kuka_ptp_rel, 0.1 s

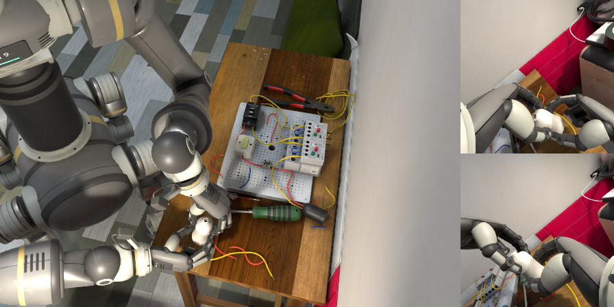R joints 73 20 -88 87 -138 -5 -93, 544 185 668, -36 92 -17, 93 34 -12, 29, tips 12 18 104, 20 58 105, 5 60 105, -9 36 47, -18 35 43. L joints 34 26 -19 132 2 -106 71, 547 199 699, -7 -21 -98, -71 -67 19, 30, tips 13 -12 105, 20 -54 105, 6 -56 105, -8 -34 55, -18 -33 50. Torso joints 104. Camera 880 56 1445, -50 30 -81, 52 86 0

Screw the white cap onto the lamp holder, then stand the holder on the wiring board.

R: GRIP(14.1)
L: PTP_REL {A1 -0.01, A2 0.09, A3 0.01, A4 0.01, A5 0.14, A6 0.13, A7 -0.16}
L: GRIP(14.7)
